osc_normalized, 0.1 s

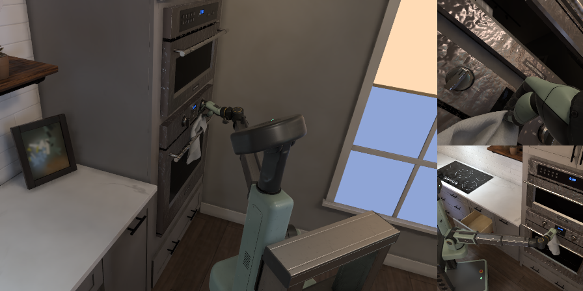R 1003 -149 1149, 60 45 -66, 53 41 75, 0, tips 15 39 125, 22 49 125, 5 48 126, -12 47 122. Camera -630 707 1938, 75 -47 -47, -47 -87 11

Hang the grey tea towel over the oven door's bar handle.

[-0.059, -0.059, -0.053, -0.038, 0.049, 0.004, 1.00, 0.000, 0.000, 0.000, 0.000, 0.000, 0.000, 0.000, 0.000, 0.000, 0.000, 0.000, 0.000]
